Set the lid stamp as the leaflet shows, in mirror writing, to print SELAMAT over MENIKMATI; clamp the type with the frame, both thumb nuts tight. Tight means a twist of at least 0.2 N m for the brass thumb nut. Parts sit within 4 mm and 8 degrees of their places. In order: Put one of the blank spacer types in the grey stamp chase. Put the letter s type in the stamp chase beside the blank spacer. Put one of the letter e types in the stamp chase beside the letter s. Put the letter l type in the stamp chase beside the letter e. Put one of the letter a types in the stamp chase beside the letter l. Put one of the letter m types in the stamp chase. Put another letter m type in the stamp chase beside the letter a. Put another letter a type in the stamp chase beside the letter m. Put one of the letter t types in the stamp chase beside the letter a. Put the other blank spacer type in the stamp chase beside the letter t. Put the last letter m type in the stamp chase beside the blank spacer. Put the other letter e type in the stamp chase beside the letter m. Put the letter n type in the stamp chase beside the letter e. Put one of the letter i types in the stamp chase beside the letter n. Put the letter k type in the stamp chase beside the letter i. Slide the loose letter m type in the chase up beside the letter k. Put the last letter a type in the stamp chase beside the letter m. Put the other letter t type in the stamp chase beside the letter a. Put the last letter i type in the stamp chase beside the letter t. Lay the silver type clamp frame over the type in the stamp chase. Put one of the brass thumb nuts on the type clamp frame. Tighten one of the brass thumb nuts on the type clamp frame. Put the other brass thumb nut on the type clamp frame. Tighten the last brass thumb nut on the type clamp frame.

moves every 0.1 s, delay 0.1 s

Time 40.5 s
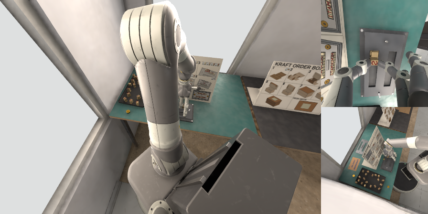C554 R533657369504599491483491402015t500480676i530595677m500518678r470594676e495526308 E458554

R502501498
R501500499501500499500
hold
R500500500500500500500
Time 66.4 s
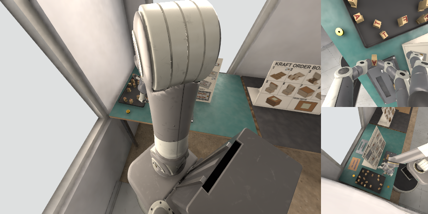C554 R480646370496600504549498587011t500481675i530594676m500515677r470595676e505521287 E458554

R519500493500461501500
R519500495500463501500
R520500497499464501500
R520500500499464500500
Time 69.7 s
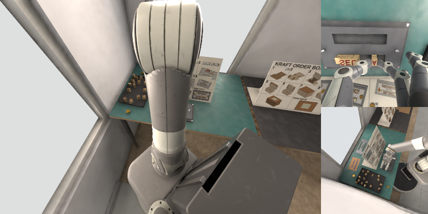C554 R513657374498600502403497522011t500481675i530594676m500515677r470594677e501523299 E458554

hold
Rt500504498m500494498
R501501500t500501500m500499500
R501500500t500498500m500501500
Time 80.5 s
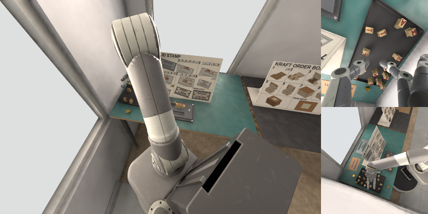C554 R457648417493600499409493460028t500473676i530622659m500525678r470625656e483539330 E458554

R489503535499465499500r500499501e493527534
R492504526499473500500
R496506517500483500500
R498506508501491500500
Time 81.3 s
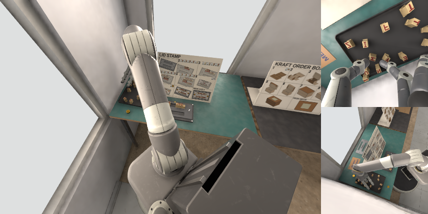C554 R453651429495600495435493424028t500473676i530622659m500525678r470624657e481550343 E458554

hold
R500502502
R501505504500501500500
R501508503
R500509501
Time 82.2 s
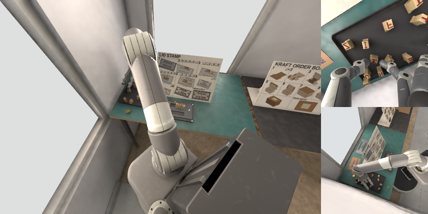C554 R453657431495600495434493425028t500473676i530622659m500525678r470624657e480553345 E458554

R500504499
hold
hold
R500500500t500505500i500502498m500495500
R500501500
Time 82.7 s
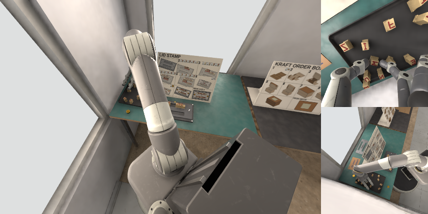C554 R453659431495600495434493425028t500473676i530622659m500524678r470624657e480553345 E458554

Rm500495500
R500499500t500504500m500495500
Rt500504500m500494500
R500497500t500501500m500496499
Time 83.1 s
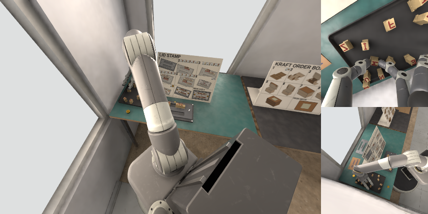C554 R453659431495600495434493425018t500478676i530621660m500519679r470624657e480553345 E458554

R500491500t500505498i500501499m500491496r500496503
R500483500t500508497i500496503m500486494r500493506
R501476499500501500500t500509496i500493506m500486494r500493506
R501473496500503500500t500511496i500492506m500486494r500492506
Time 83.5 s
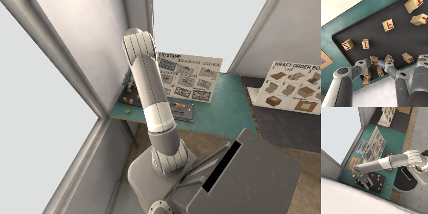C554 R453654430495600495434493425015t500479676i530617664m500517678r470620661e481551343 E458554

R503480487499509500500i500495504r500492506
R507490477499517500500t500510497i500496503r500492506
R512497464499528500500i500495503m500486495r500492505
R516498453499537500500i500497502r500492505
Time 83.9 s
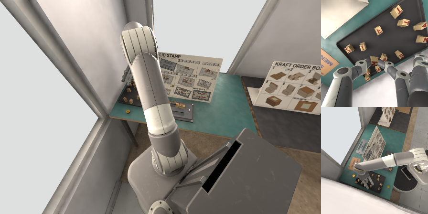C554 R456647420494600496416492446015t500479676i530610669m500518678r470610669e483542333 E458554

R518499448500542501500r500492505
R518499448500544501500i500497502r500492504
R517499452499544501500
R516500456498543501500i500498501r500496502
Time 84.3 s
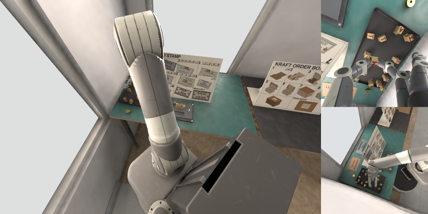C554 R463646401491600501400491500015t500479676i530607671m500518678r470601674e488529313 E458554

R516500460499541500500r500496502
R515500464499538500500
R513500467499537500500i500498501
R513500471500536500500
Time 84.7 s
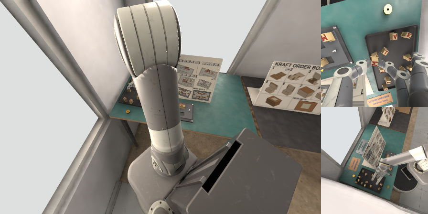C554 R470646384492599506419489558015t500479676i530605672m500518678r470596676e496523297 E458554

R512499474500535500500i500497502r500498500
R512500475500534500500
R512500477500535500500
R512500478500536500500
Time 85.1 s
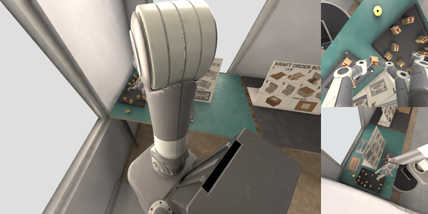C554 R477646371496599511468488594015t500479676i530602674m500518678r470594676e505521286 E458554

R512500480500536500500i500501499
R511500482500536500500
R511499483500537500500
R512500484500539500500i500498501
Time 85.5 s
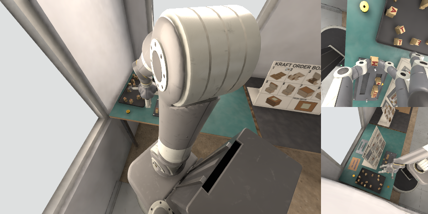C554 R481646364502599512516488598015t500479676i530603673m500518678r470594676e511521279 E458554

R513500486500542499500
R513500488500544499500
R513500490501546499500
R514500492500549499500
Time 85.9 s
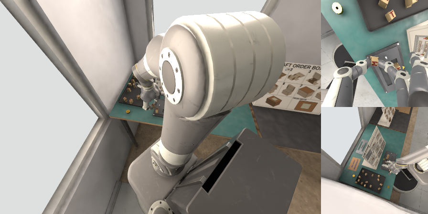C554 R487646358509599509573487568015t500480676i530601674m500518678r470594676e512521276 E458554

R515500496500550499500
R514501500500550498500
R514500503500549498500
R514500507499549499500
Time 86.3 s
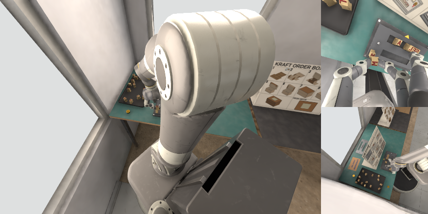C554 R494646356515599500599485498015t500480676i530601674m500518678r470594676e509521281 E458554

R514500511499550499500
R514501513499550499500
R514500516500549499500
R514500519500548499500
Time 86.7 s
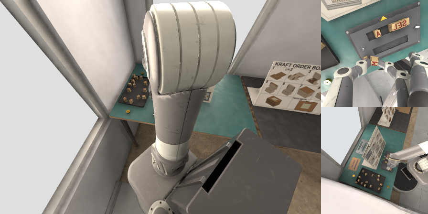C554 R500646361511599488569483429015t500480676i530601674m500518678r470594676e504521290 E458554

R513500523499547499500
R512501524499545499500
R510501521500538500500
R508503517500529500500
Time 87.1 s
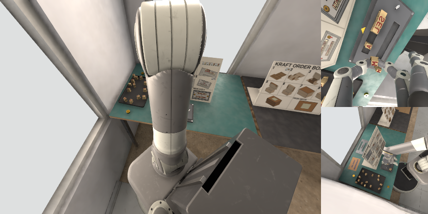C554 R506647371500598482500482402015t500480676i530601674m500518678r470594676e501524302 E458554

R505510512500518500500
R503517507500509500500
R501517502
R500513500501500500500
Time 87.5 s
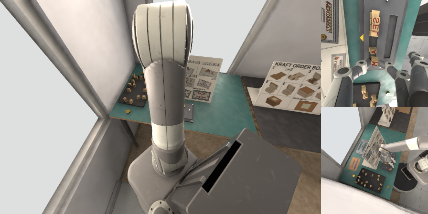C554 R507652375497598481482481404015t500480676i530601674m500518678r470594676e499526309 E458554

hold
R500501499
hold
R500500500
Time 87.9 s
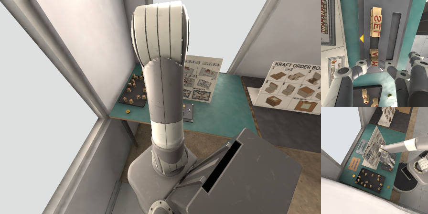C554 R507654375497598482482482403015t500480676i530601674m500518678r470594676e498526310 E458554

hold
hold
hold
R499500501499493501500
R498501501498487502500
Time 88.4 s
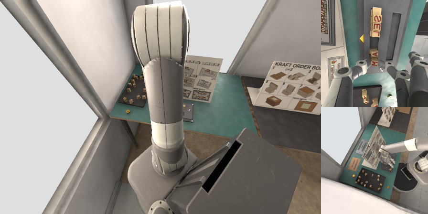C554 R507654375497598481487481403015t500480676i530601674m500518678r470594676e498526310 E458554

R499502501499491502500
R500503501
R501504500500500500500
R501504500
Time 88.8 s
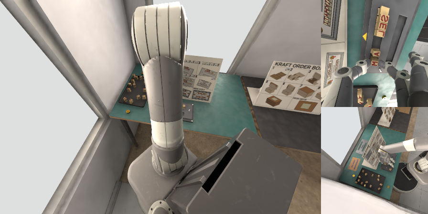C554 R507656375497598480495480402015t500480676i530601674m500518678r470594676e498527312 E458554

R502503499503500499500
R502503498506500499500
R502502497507500499500
R502502497507500498500
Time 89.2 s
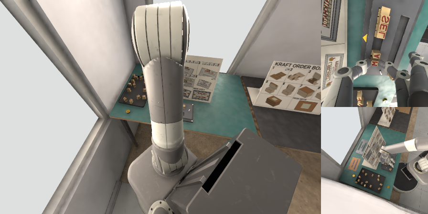C554 R508657375498599488494488401015t500480676i530601674m500518678r470594676e499526308 E458554

R503502497505500499500
R503501498503500499500
R507501499
R511500498
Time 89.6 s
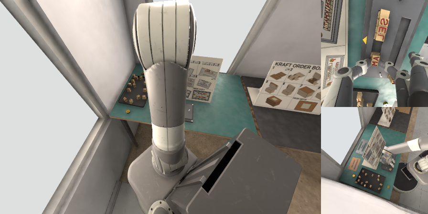C554 R510658374500600492494492400015t500480676i530601674m500518678r470594676e500525305 E458554

R514500497
R513500497
R511500498
R510500499
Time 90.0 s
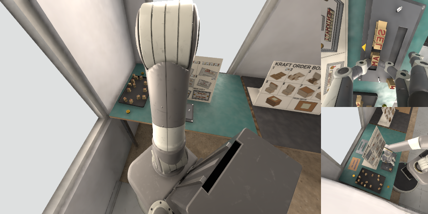C554 R515658373500600492494492400015t500480676i530601674m500518678r470594676e502524305 E458554

R508500499
R506500499
R505500499
hold
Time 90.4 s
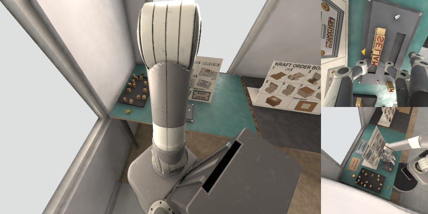C554 R518658372500600492494492400015t500480676i530601674m500518678r470594676e502524304 E458554

R501500500
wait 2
Rt500505498i500499500m500493497
R500501500t500499500i500501500m500499500
Rt500498500i500501500m500501500
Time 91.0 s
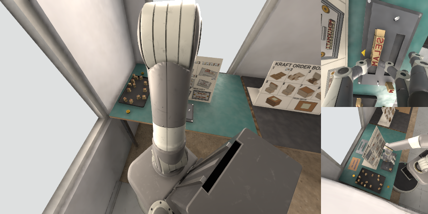C554 R518658372500600492494492400016t500479676i530600674m500519678r470594676e502524305 E458554

R501500500t500497500m500502500
R500499500t500496500i500499500m500503500
R500496500t500495500i500506496m500505500r500509496
R500490500t500497500i500515490r500519490
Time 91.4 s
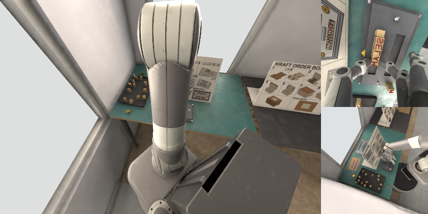C554 R518658372500600492494492400022t500476676i530601674m500521678r470594676e502524304 E458554

R499484500500499500500t500498500i500518488
R495481499500496500500m500501500r500516490
R488481498500492500500i500509492r500513490
R476488496499482500500i500506494r500511491
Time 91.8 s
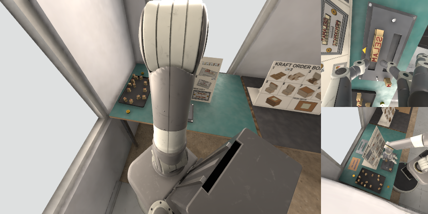C554 R517650372500600493499493400028t500474676i530619662m500525678r470615665e504523298 E458554

R463496494500472499500
R449501495500462498500i500503497r500504497
R441500497501453498500i500506495
R441500501501449499500
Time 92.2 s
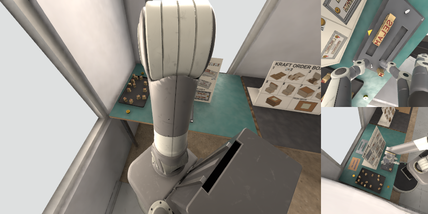C554 R495648370507600495554492417028t500474676i530618662m500525678r470625657e502522294 E458554

R444500505501448499500
R448500510502449500500
R452500514502449500500
R458500519502448501500
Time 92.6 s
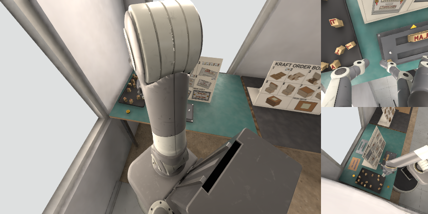C554 R474648373509600503596492472028t500474676i530624657m500525678r470624657e496523296 E458554

R462501524502449501500
R467500528502452502500
R472499530502454502500
R478500533502457502500
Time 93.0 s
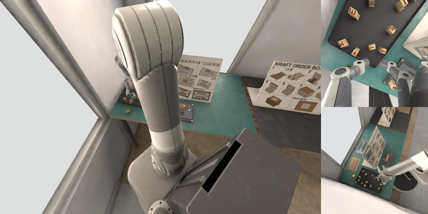C554 R458648384503599510588492547028t500474676i530624657m500525678r470624657e491525304 E458554

R482500535501459503500
R485500537501461503500
R489500538501462503500
R491500540501463503500
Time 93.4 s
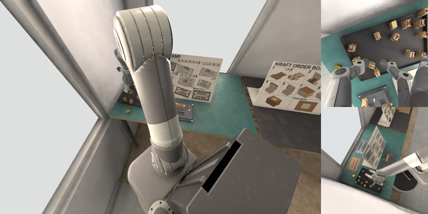C554 R449648399494599510543493590028t500474676i530625657m500525678r470624657e489530317 E458554

R493500541501465502500
R495501541501467502500
R497504535500473502500
R499507523500482502500
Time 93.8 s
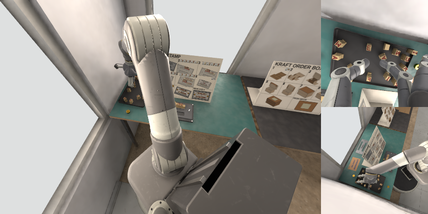C554 R445649418487599505487494599028t500474676i530625657m500525678r470624657e490539332 E458554

R500506512500491501500
R501502504
R501501501501500501500
hold
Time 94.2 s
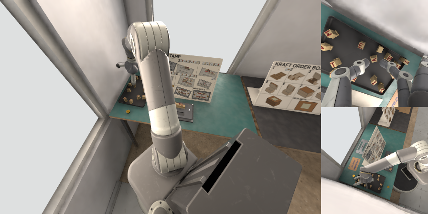C554 R445651421485599503478494597028t500474676i530625657m500525678r470624657e490541336 E458554

hold
hold
R502502500
R504504501500501499500
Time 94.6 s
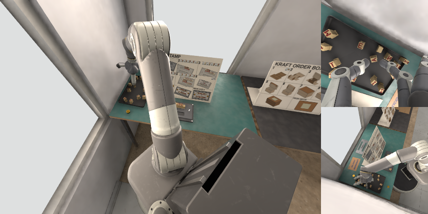C554 R445651421485599504479493597028t500474676i530625657m500525678r470624657e491541336 E458554

R503507501
R500509500
R500512500
R500513500
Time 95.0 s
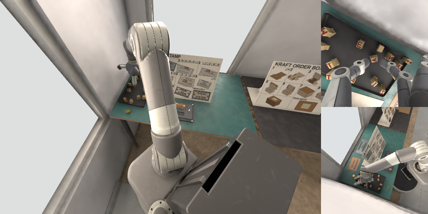C554 R446655421486599504479493598028t500474676i530625657m500525678r470624657e490542337 E458554

R500511500
R500507500
R500503500
R500501500
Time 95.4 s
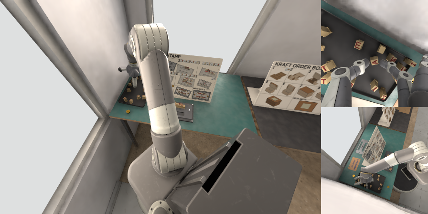C554 R446659421486599504479493598028t500474676i530625657m500525678r470624657e490544338 E458554

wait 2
Rt500505500m500494500
R500501500
R500500500m500494499
Rt500505500m500494499
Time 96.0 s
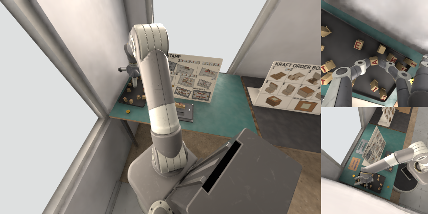C554 R446659421486599504479493598019t500477676i530625657m500520678r470624657e490544338 E458554

Rt500501500m500498499
R500497500t500503499i500499501m500493498r500498501
R500490500t500507497i500495504m500488495r500494505
R500482500t500509496i500491508m500485494r500493506
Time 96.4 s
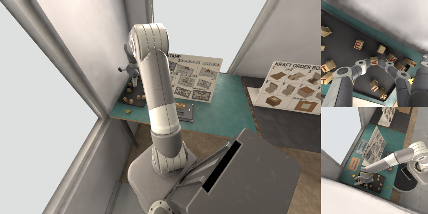C554 R446657421486599504479493598016t500478676i530623659m500518678r470622659e490543338 E458554

R500476499500501500500r500492506
R500474496500504500500t500509497i500492506m500486495r500492506
R501480487500511500500i500492506r500492506
R501490477500518500500i500492506r500492505
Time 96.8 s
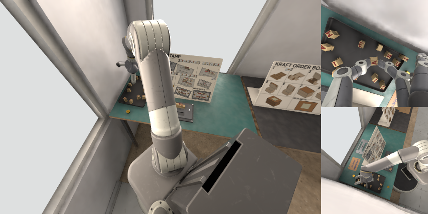C554 R446647419486599506488493599015t500479675i530613667m500517677r470613666e490538331 E458554

R502497467501527500500i500492505r500492505
R504499462501534500500i500496502r500492505
R506499461501537500500r500492505
R508500465501536499500i500496502r500492504
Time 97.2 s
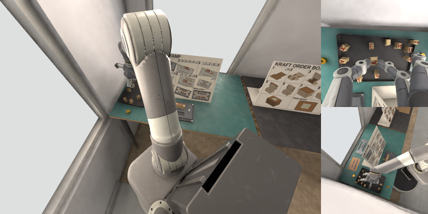C554 R448646401491599514542491590015t500479675i530606671m500517677r470602673e490530315 E458554

R509500467500535499500i500494503r500495502
R511500469500535499500i500493504r500497501
R513500471500536498500i500495503r500496501
R514500473500537498500i500496502
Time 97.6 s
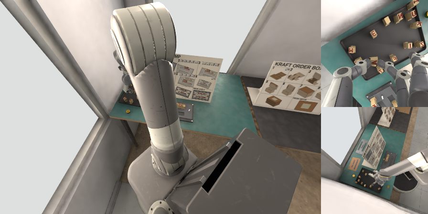C554 R453646389500599517579490561015t500479675i530600675m500517677r470597675e491525303 E458554

R517500475500538498500
R520500476500539498500
R525500477500543498500
R530500479499547498500i500498500
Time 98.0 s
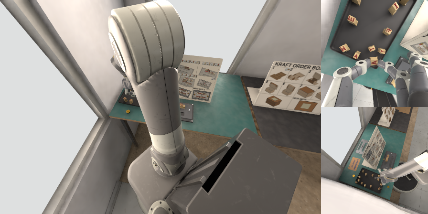C554 R464646377513598513599488494015t500479675i530597676m500517677r470594676e493523296 E458554

R535500483499550498500
R539500487499551497500
R544500490498551498500
R548500495498551498500
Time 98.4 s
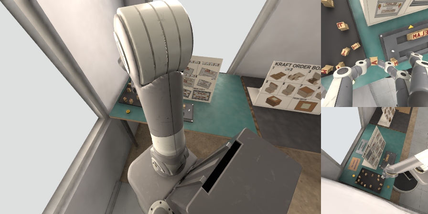C554 R480646372519598500573486433015t500479675i530595676m500517677r470594676e496523295 E458554

R551500500498551498500
R553500503498549499500
R550501505498543499500
R544502506498536499500e503505519
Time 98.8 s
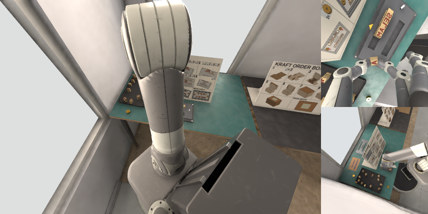C554 R502646372514598484509483402015t500479675i530595676m500517677r470594676e496524301 E458554

R531506506499526499500
R519513504499514500500
R509517502500506500500
R503516501
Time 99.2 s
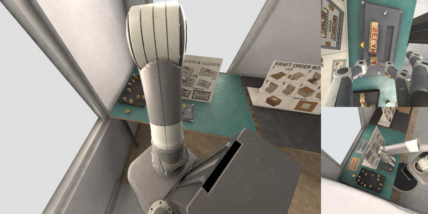C554 R512651374509597479482481403015t500479675i530595676m500517677r470594676e496526308 E458554

R501511500
hold
hold
hold
